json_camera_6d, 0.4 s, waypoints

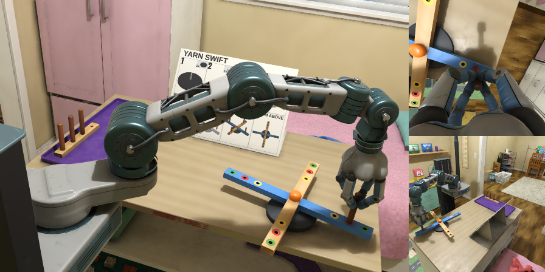R 380 160 1050, 2 85 53, 64 40 -66, 10, tips 0 -14 157, 14 0 157, 0 15 157, -15 0 157. Base. Camera 773, 7 -85 -51
{"arm": {"position": [0.380, 0.160, 1.050], "rotation": [0.772, -0.349, 0.532, 0.636, 0.398, -0.661], "gripper": 0.010, "thumb": [0.000, -0.014, 0.157], "index": [0.014, 0.000, 0.157], "middle": [0.000, 0.015, 0.157], "ring": [-0.015, 0.000, 0.157]}, "base": [0.000, 0.000, 0.000]}

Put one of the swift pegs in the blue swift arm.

{"arm": {"position": [0.380, 0.154, 1.046], "rotation": [0.772, -0.349, 0.532, 0.636, 0.398, -0.662], "gripper": 0.000, "thumb": [0.000, -0.005, 0.153], "index": [-0.004, -0.001, 0.147], "middle": [-0.001, -0.004, 0.146], "ring": [0.003, 0.000, 0.147]}, "base": [0.000, 0.000, 0.000]}
